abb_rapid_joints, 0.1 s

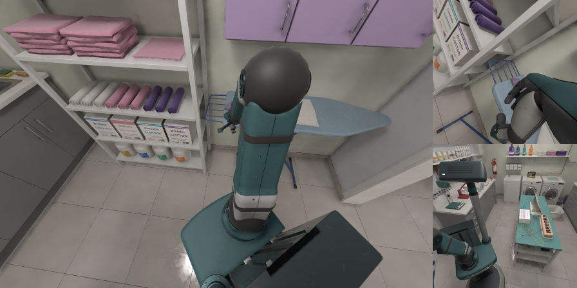R joints 30 11 135 -5 -20, 450 -224 200, -5 -21 -98, 97 -24 0, 13, tips 18 27 106, 17 66 108, 7 44 74. Torso joints 668. Base. Head -31 53. Camera 4 135 812, 52 -31 -80, -51 -86 0
MoveAbsJ [30.2,10.8,134.8,-4.7,-20.3], vmax, fine, tool0;
g_MoveTo 13.0;
Set_thumb [17.8,27.0,106.2];
Set_index [17.3,66.4,107.9];
Set_middle [6.6,43.6,74.2];
Set_torso [668.4];
Set_base [0.0,0.0,0.0];
Set_head [-30.8,53.0];

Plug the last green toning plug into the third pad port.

MoveAbsJ [30.1,10.8,134.9,-4.8,-20.2], vmax, fine, tool0;
Set_thumb [17.7,27.0,106.2];
Set_index [17.0,66.2,107.9];
Set_middle [6.6,43.7,74.3];
Set_base [18.5,1.0,6.6];
